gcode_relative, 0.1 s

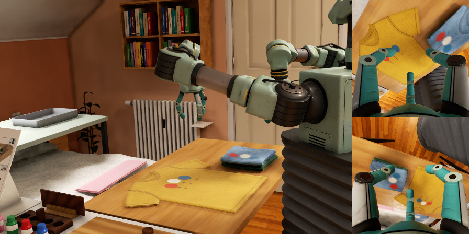R 359 23 217, 4 -8 -100, -46 89 -9, 73, tips 0 -45 146, 39 22 147, -39 22 147. L 552 278 229, 4 -8 -100, 46 -89 8, 73, tips 0 45 146, 38 -22 147, -38 -22 147. Base. Camera -899 885 558, 92 -34 -21, -35 -93 -5

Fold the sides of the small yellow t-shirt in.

T1 G91 G1 X-3.5 Y11.7 Z-10.5 A-0.3 B0.2 C1.0 S73.6
T2 G91 G1 X4.6 Y11.0 Z-11.4 A-0.3 B-0.2 C1.1 S73.1
